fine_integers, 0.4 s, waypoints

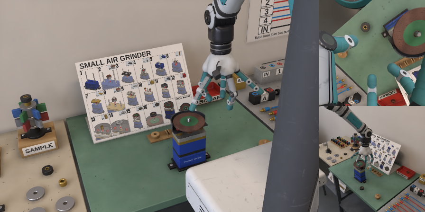R 500 -67 232, -11 1 -99, 99 -2 -11, 66, tips 0 -48 147, 112 -36 129, 22 30 147, -22 30 146, -113 -37 129. Base. Camera -272 417 775, 80 -29 -53, -37 -93 -5
50047,-6748,23219,-21899,-21368,1090,6605,0,-4833,14663,11224,-3632,12901,2188,3020,14666,-2182,3043,14626,-11292,-3653,12916,0,0,0

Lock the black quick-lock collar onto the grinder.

47443,-7852,20219,-22058,-21533,877,4439,0,-2907,14264,11124,-3633,13001,1399,1895,14266,-1360,1831,14224,-11092,-3552,13116,3,-2,0
